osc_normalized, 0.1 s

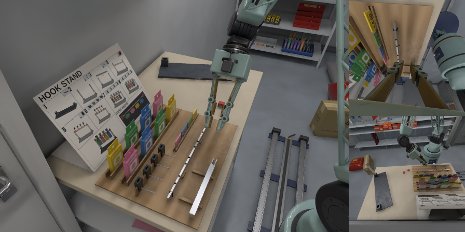R 426 -214 964, 0 63 -78, -100 6 5, 26. Base. Camera 293 427 1529, 31 -70 -64, -91 -42 1

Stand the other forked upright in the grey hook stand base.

[-0.039, 0.143, -0.016, 0.035, -0.026, 0.023, 0.70, 0.000, 0.000, 0.000]
